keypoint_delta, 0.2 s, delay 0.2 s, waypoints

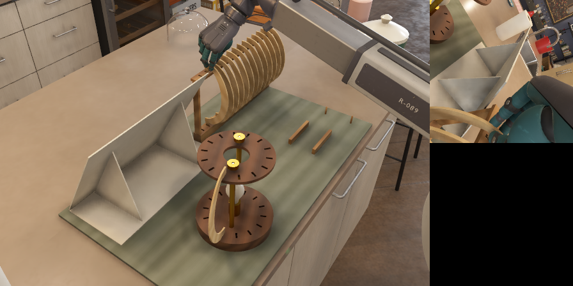R -16 593 1066, -30 93 22, -60 0 -80, 0, tips 15 40 122, 24 55 121, 6 55 123, -8 28 66, -17 30 58. Base. Camera 1776, 0 64 77, 100 1 0

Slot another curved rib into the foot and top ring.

R500494499500500502500500502t501511496i499495498m500494497r500501497l500500500 B500500500
